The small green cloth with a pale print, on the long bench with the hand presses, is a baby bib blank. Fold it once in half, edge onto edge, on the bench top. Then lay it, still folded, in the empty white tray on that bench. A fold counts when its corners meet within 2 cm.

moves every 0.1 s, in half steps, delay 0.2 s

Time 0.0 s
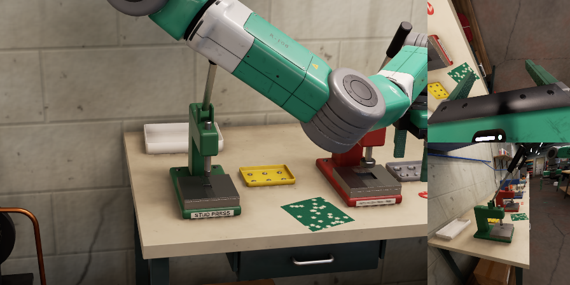C522 R602645578500600500519500402110e552591508

hold
R498500504
R493502520500496498500e506492504
R480506547502490494500e514480510
R465512573504484490500e523468519
R445522590504478490500e529456527
R425534593504476492500e533446535
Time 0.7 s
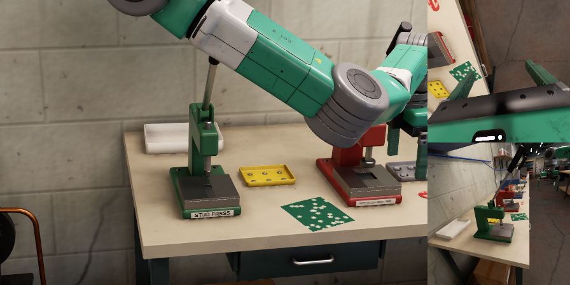C522 R598646587504600501525500403110e554587511

R405546583504476496500e535436539
R396556558504478500500e533434541
R393564530502480504500e528430543
R402564498498486508500e524428545
R419558475496494510500e519434539
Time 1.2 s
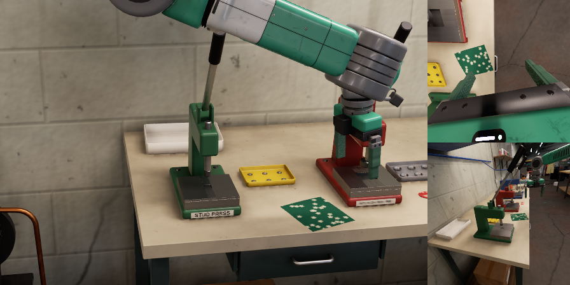C522 R578657605507600505543501409110e561575519

R441548462496498510500e513444530
R459536461496500508500e509452526
R477522467496502504500e505468520
R487510480496502502500e504478512
hold
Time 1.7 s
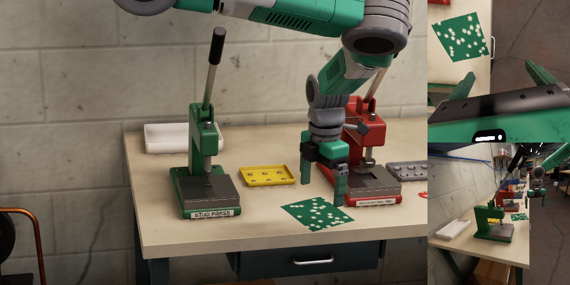C522 R561671598501600501546500411110e566558529

hold
hold
hold
B500507500
B500521500
B501537500
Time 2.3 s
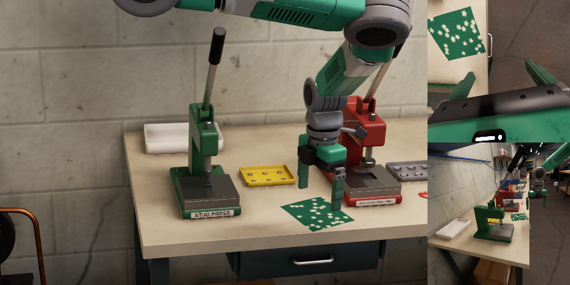C522 R560671597500600500546500411110e566557530

B501549499
B500554499
B500551500
B501541500
B501525500
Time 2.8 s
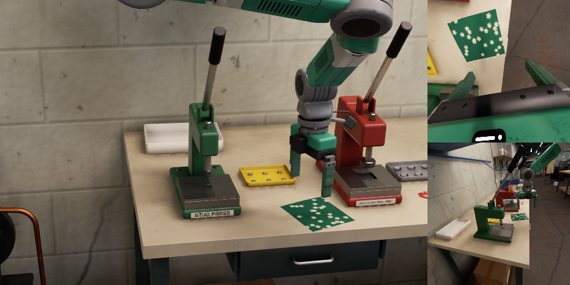C522 R557671615500600500545500411110e563557549

hold
hold
hold
hold
hold
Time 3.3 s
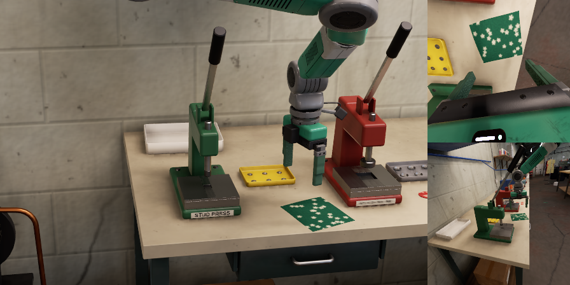C522 R555671627500600500545500411110e561557561

hold
R510518504500500500483e496524496
R522538509500500500466e490552496
R534560511
R540574513500500500476
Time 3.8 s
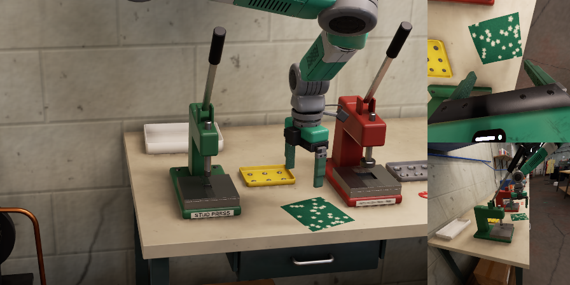C522 R556673627500600500546500411094e561559560

R534574513
R526564509500498498492
R516548507
R508536504
R502524502e488526498
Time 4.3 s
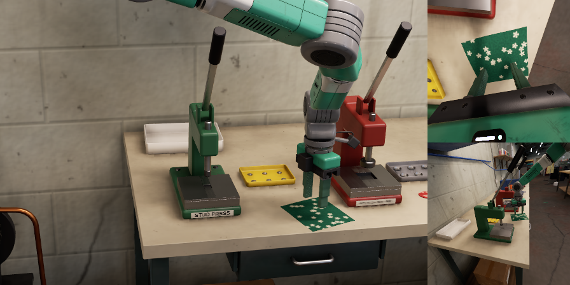C522 R564692630500600499546499411050e555576565

R502516500e490522494
Re494514494
hold
hold
R500500500
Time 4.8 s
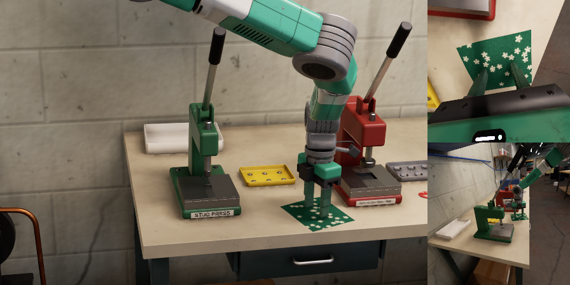C522 R565695630500600499546499411050e553581565

R500502500
R500506500
R500508500
R500506500
R500506500
R500506500500500500491
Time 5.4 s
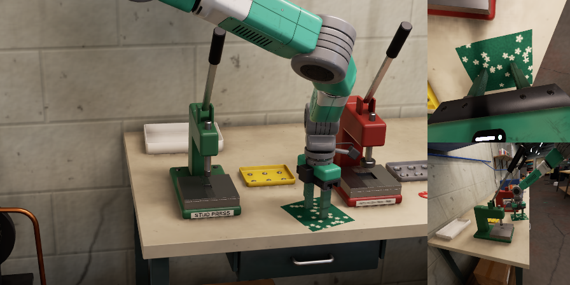C522 R565697630501600499546499411050e552582565

hold
R500506498500498500490
R500506498500500500490
R500508498500500500492
hold
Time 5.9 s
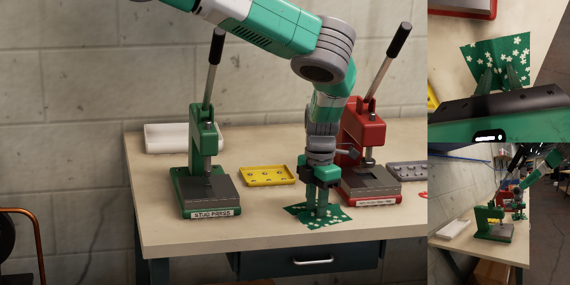C522 R565697630500600500547500412032e552582565

R498506498500500500492
hold
R498506498500500500492
hold
R498508498500500500495
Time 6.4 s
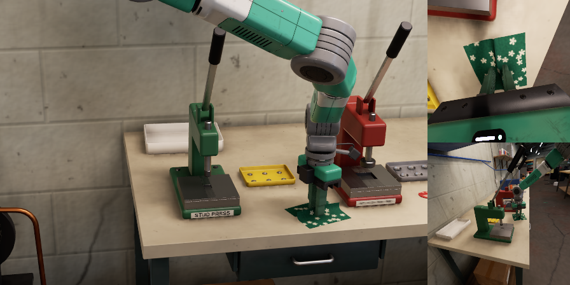C522 R565697630500600500547500412008e552582565

hold
hold
R498506498
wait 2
R498492496
R500476494
R506458490
R508448488
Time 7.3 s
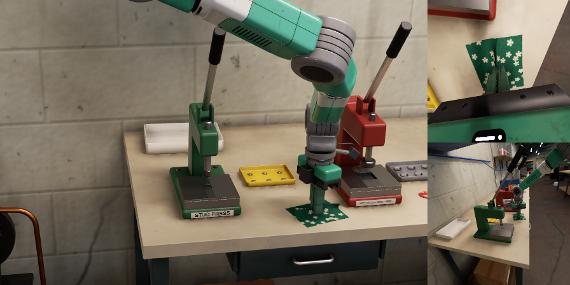C522 R565696630500600500547500412002e552582565

R509446482e519460473
R509452480e517460477
R509462484
R504478492
R498494504
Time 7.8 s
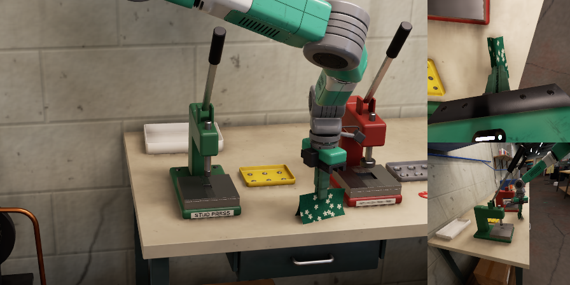C522 R567684626501600500547500412002e557573558

R491504516
R483512529
R479518539
R476522545
R476522545e486520546
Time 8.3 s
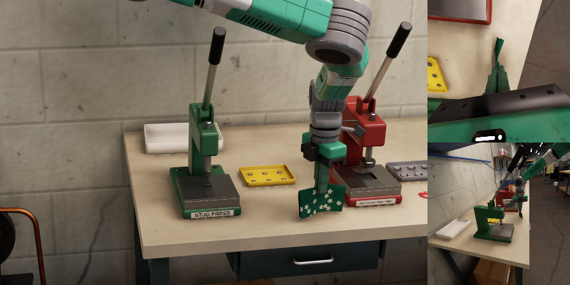C522 R565683630500600500547500412002e556574561

R479524541e486518546
R479526539
R483530531
R485530525
R489526522
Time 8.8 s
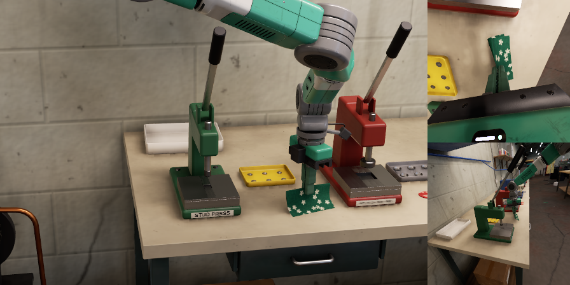C522 R559689641500600500547500412002e552580572

R489522518500500498500
R494514514
R496508510500500500513
R496502510
R494502512500500500522
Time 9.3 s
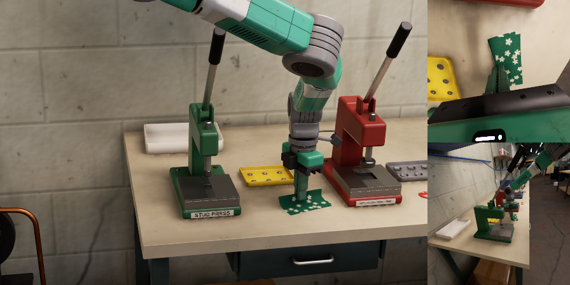C522 R557695645501600500547500412002e549583577

R491500518
R487496524500500500510
R487488522e497490520
R491482518500498500517
R496478508500490500500
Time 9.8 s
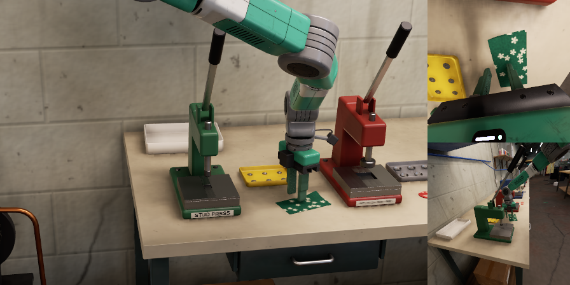C522 R555695649500600500547500412035e547584580

R498474496500478500516
R499472478500468500500
R499472466500462500516
R498476456500460500500e527468461
R498480454500460500508
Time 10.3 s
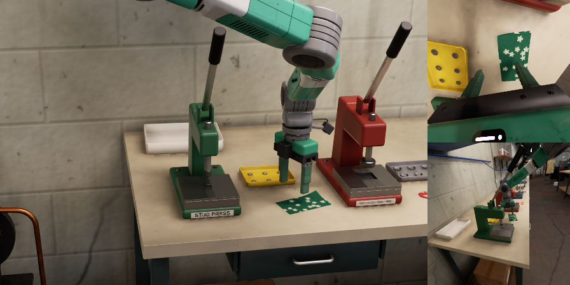C522 R553688649501600500561500421079e551578577

R499486460498460502500
R499492468498462502500
R499494480500470500500
R499496484500480500500
hold
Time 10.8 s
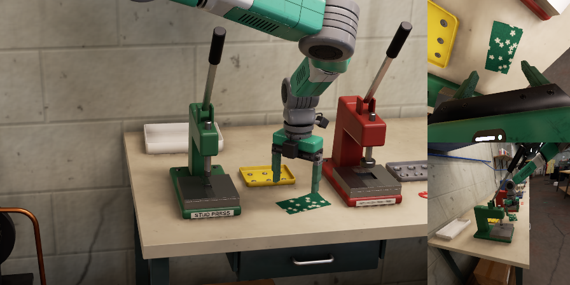C522 R553684639500600500583500445093e555573570

hold
hold
R510512512500472500500e495500520
R521524523500446500500e489508536
R525536527500434500500e483520539
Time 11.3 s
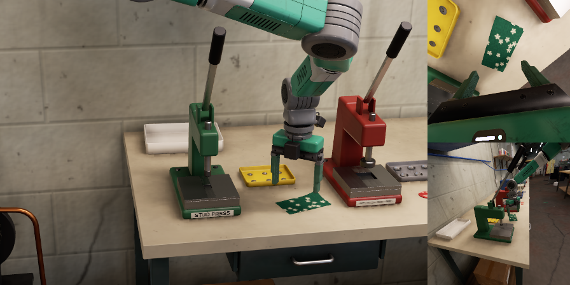C522 R553683637501600500588500453093e556572569

R519544523500434500500e479528535
R511540514500434500500e481526529
R506532508500434500500e485520519
R504522500500434498500e490520502
R500514500502438498500e494520492
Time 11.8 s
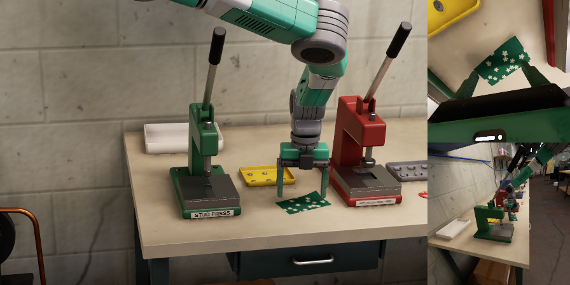C522 R557693643500600500600500506093e552577578

R500506500500460500500e496512494
R500502500500484500500
hold
hold
hold
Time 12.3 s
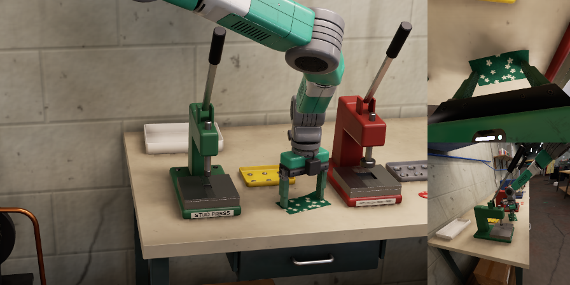C522 R558696643500600500588500547093e550581577

hold
R502502500
R502504502
R502506502
R502508502
R502508500500500500497
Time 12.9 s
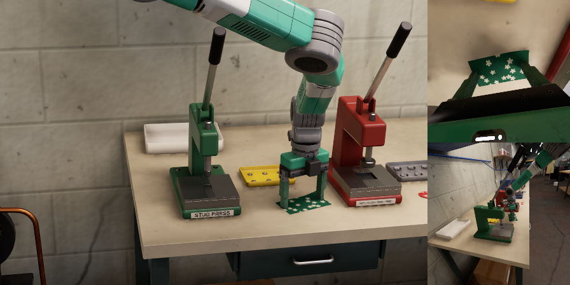C522 R558697643500600500589500546093e550581578

R500508500500500500490
R498508498500500500490
hold
R498506498500500500490
R498506498500500500490
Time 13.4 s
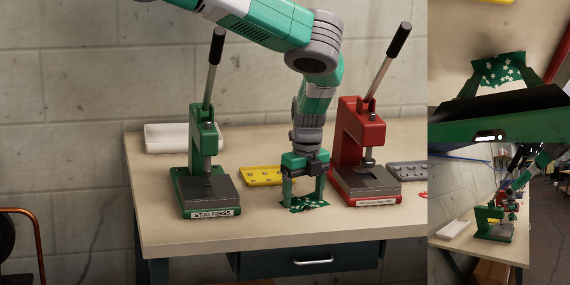C522 R559697643500600500589500546081e549582578

R498506498500500500490
R498508498500500500490
R498508498500500500490
R498506498500500500490
R496506498500500500490
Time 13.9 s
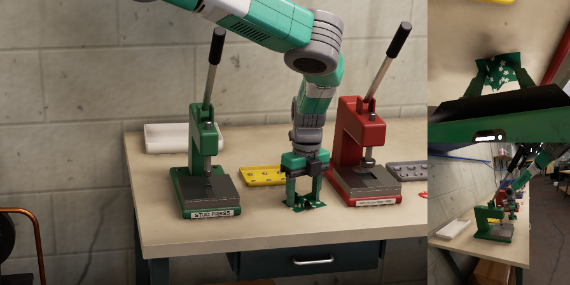C522 R559697643500600500589500546053e549582578

R498506498500500500490
R498508498500500500490
R498508498500500500490
R498506498500500500490
R498506498500500500490
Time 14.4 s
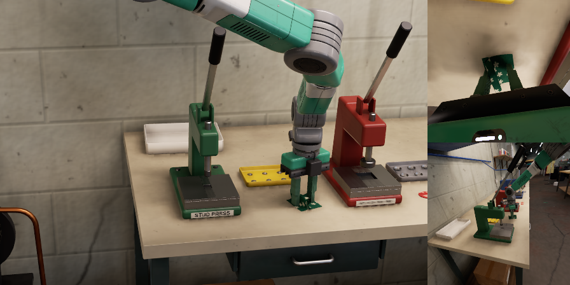C522 R559697643500600500589500546033e549582578

R498508498500500500490
R498508498500500500490
R498506498500500500492
R498506498500500500492
hold
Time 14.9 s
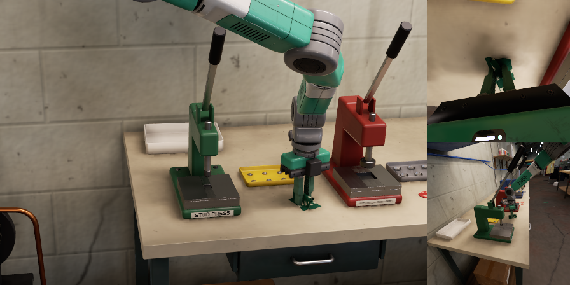C522 R558697643500600500589500547008e549582578

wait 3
R500494498
R500478498
R502456500500500500495
R500442500
R500436500e523452485
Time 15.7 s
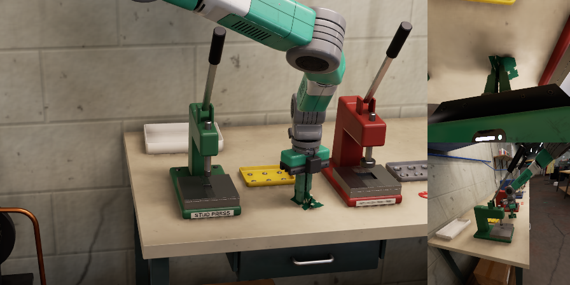C522 R558692643500600501589500547003e552579576

R500438500e520452487
R500448500
R498464498
R500480500
hold
